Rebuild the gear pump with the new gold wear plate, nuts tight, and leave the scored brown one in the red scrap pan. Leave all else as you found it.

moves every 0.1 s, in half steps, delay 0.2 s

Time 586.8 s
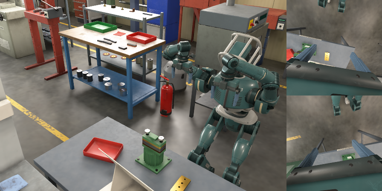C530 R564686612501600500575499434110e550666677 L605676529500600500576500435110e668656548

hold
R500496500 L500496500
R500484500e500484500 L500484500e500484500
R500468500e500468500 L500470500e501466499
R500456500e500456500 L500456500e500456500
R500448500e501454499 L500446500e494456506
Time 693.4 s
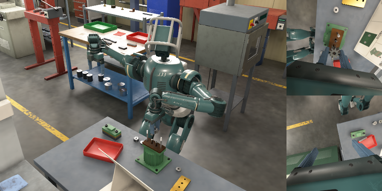C530 R429681634501600500575499433110e425661701 L518718523500600500435500424033e592675514

L437508593
L437524593
L440546590
L446564582501500502500
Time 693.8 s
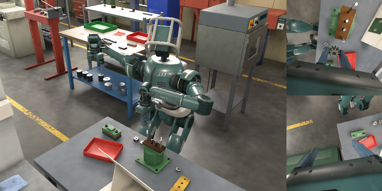C530 R429681634501600500575499433110e425661701 L504719542500600500435500424033e576671513

L451576576
L454582571e417532522
L456584571
L456586566
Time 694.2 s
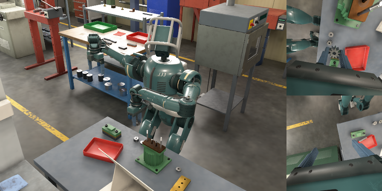C530 R429681634501600500575499433110e425661701 L493733559500600500435500424033e556676515

L461590559
L474594541
L487592520
L495576505e490536509
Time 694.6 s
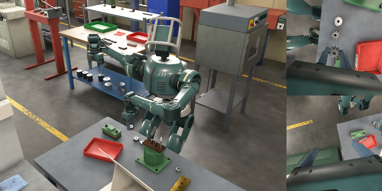C530 R429681634501600500575499433110e425661701 L484752573500600500435500424033e539685521

L498554501
L500536500
L500524500
L499514498
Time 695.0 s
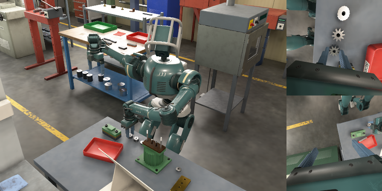C530 R429681634501600500575499433110e425661701 L483767575500600500435500424033e535694524

hold
L500500500
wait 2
L500502500
L500504500
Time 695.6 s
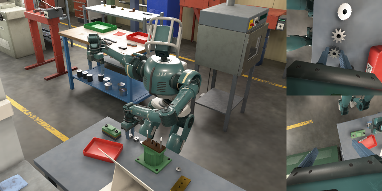C530 R429681634501600500575499433110e425661701 L483770575500600500435500424033e535696525

hold
hold
L500504500
L500506500
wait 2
L500506500500500500515
hold
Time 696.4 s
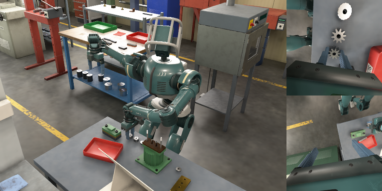C530 R429681634501600500575499433110e425661701 L483770575500600500435500424033e535696525

hold
hold
hold
hold
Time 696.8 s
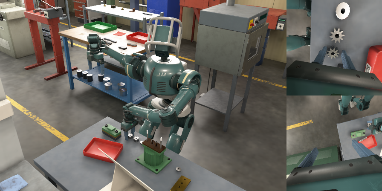C530 R429681634501600500575499433110e425661701 L482770574499600500435499424047e535696525

L505496505
L505478505
L502446499
L501416496
L510402483
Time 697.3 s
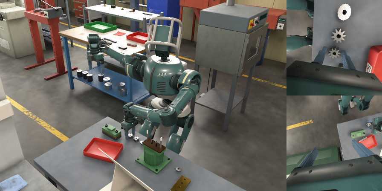C530 R429681634501600500575499433110e425661701 L483768575500600500435500424048e536695524

L523400464
L537406446499500498524e558444471
L543410432e576444468
L547410424e587448471
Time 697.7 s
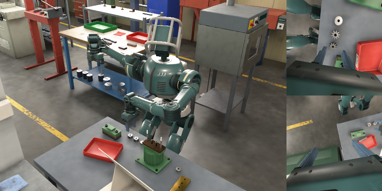C530 R429681634501600500575499433110e425661701 L485748571499600500435500424048e541685521

L550414421
L553420416
L558432411
L561452401
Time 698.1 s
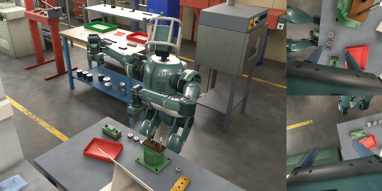C530 R429681634501600500575499433110e425661701 L495729555499600500435500424072e559674515

L564474397
L562492403500500500500
L552504419e574508506
L537524442
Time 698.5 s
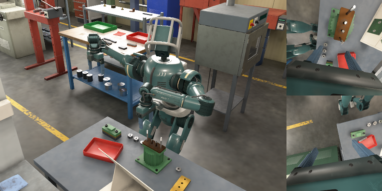C530 R429681634501600500575499433110e425661701 L509718535499600500435500424072e580673513

L519548465
L508574485
L503592495
L500588500
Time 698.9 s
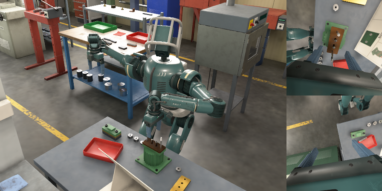C530 R429681634501600500575499433110e425661701 L517723522499600500435500424072e592676514

L501566502
L499538502500500500460
L500514500500500500460
L500502500500500500460
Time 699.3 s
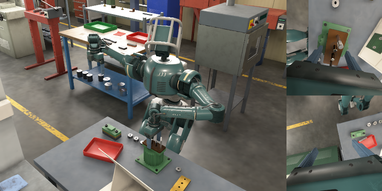C530 R429681634501600500575499433110e425661701 L518740521500600500435500424072e592683514

L500498500500500500460
L500498500500500500490
L500498500500500500490
L500498500500500500490
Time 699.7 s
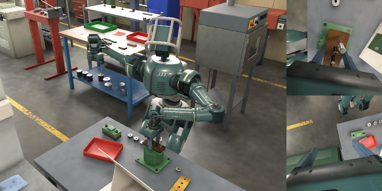C530 R429681634501600500575499433110e425661701 L518742521500600500435500424056e592684514

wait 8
L500482500
L500462500
L500442500
L500430500e502470501
L500426500e501466502
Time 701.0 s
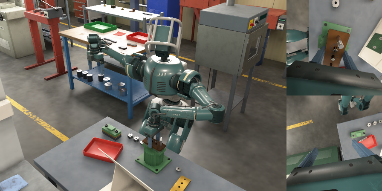C530 R429681634501600500575499433110e425661701 L518737521500600500435500424056e592683514

L500430500
L500440500
L500454500
L500472500
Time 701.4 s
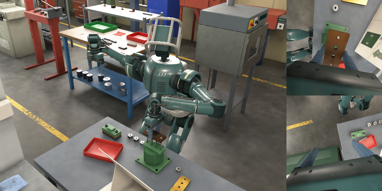C530 R429681634501600500575499433110e425661701 L518723521500600500435500424056e592677514

hold
hold
hold
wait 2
L501498502
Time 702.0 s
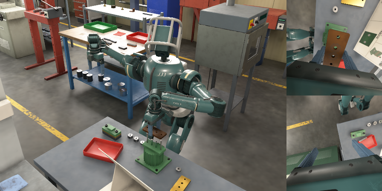C530 R429681634501600500575499433110e425661701 L518719521500600500435500424056e592675514

hold
L500498500
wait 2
L483496505500498500500
L462496511500494500500
L435494519500490500500
L412492527498488501500
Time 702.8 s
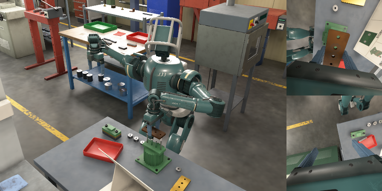C530 R429681634501600500575499433110e425661701 L515719522500600500436500423056e590675514

L395492532498486501500e395480503
L386496532500486500500e387482511
L388506532501486502500e391492518
L394520530499484502500e394506524
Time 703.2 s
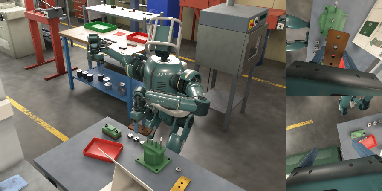C530 R429681634501600500575499433110e425661701 L496718527500600500444500417056e572672513

L402542528499484502500e406518527
L410562526501484502500e415524530
L413576525500484500500
L415578524500484500500
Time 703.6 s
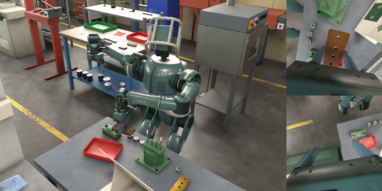C530 R429681634501600500575499433110e425660701 L473725533500600500453500412056e549673518

L419578523499486502500
L429576520499486502500
L449568512499490502500
L471564506
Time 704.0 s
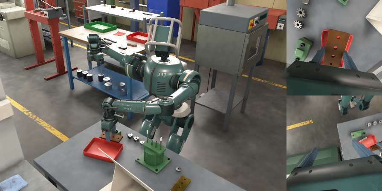C530 R429681634501600500575499433110e425661701 L456743538500600500463500407056e531682526

L490546501500498500500e487518512
L498528501
L499510498
L500504500
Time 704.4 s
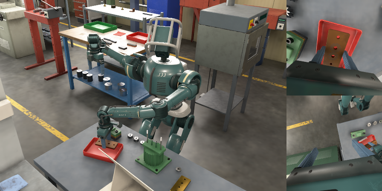C530 R429681634501600500575499433110e425661701 L450755540500600500467500406056e524689532

hold
L500498500
hold
hold
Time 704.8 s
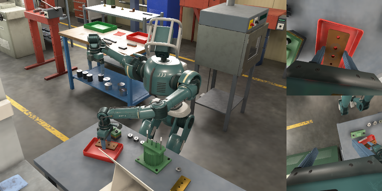C530 R429681634501600500575499433110e425661701 L450757540500600500467500406056e524690533

L502514499
L502532499
L500546500
L500546500
L501536502
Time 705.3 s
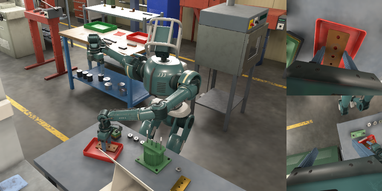C530 R429681634501600500575499433110e425661701 L450762539500600500467500405056e524692533

L500522500
L498508501
hold
hold
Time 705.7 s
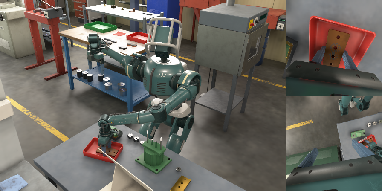C530 R429681634501600500575499433110e425661701 L450769539500600500467500406056e523697534

L500506500500500500516
hold
hold
hold
L502502499500500500500
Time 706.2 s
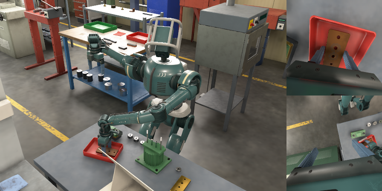C530 R429681634501600500575499433110e425661701 L450769540500600500467500406064e523697534

L502486499
L502464499
L504430499e509458487
L513408496500498500500e515442479
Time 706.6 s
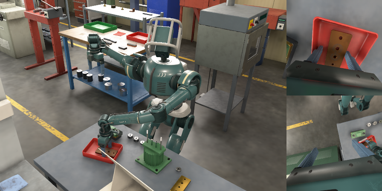C530 R429681634501600500575499433110e425661701 L450768540500600500467500406072e523697534

L535400490500488500500
L560402483500478500500
L577406478500472500500
L587408475501470498500
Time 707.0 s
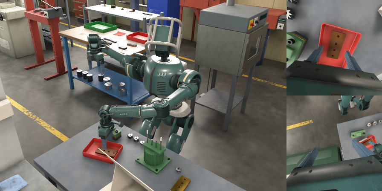C530 R429681634501600500575499433110e425661701 L453751539499600500470499404072e527686529

L590412474501470498500e583450462
L591416470501468498500e589452469
L597428462501468498500e594466471
L603446452501468498500e601478475
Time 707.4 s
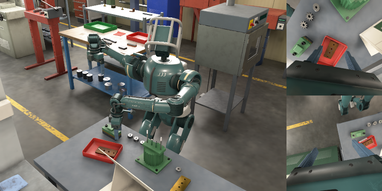C530 R429681634501600500575499433110e425661701 L471731534499600500491499400072e545676519

L605468439500468500500e609490480
L606486433500468500500e608502486
L606496428501468498500e606510493
L606500426501468498500e606512501
